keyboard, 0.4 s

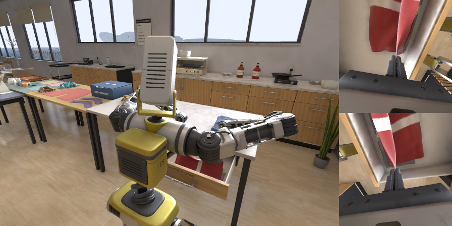R 288 609 802, -7 99 -9, 49 11 86, 2. L 66 618 925, -4 99 -10, -50 -10 -86, 2. Base. Camera 1448, 0 37 93, 100 -1 0

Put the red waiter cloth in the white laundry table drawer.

R> d11 f23 w18 k1 j1 z3 L> d9 f21 w16 k1 j1 x1
